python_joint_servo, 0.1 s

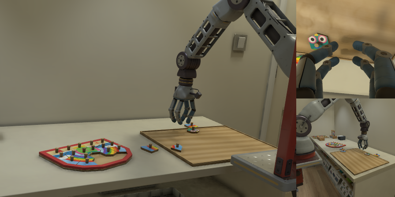R joints -4 45 95 1 40 -97, 870 48 68, 0 1 -100, -19 98 1, 28, tips 18 -22 147, 18 22 147, -18 22 147, -18 -22 147. Torso joints 429. Camera -451 1001 478, 84 -50 -20, -49 -87 9
arm.servo_j([-0.076, 0.783, 1.660, 0.015, 0.702, -1.699])
arm.gripper.move(0.028)
arm.move_thumb(0.018, -0.022, 0.147)
arm.move_index(0.018, 0.022, 0.147)
arm.move_middle(-0.018, 0.022, 0.147)
arm.move_ring(-0.018, -0.022, 0.147)
torso.move(0.429)

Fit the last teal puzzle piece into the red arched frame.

arm.servo_j([-0.001, 0.811, 1.609, 0.001, 0.718, -1.921])
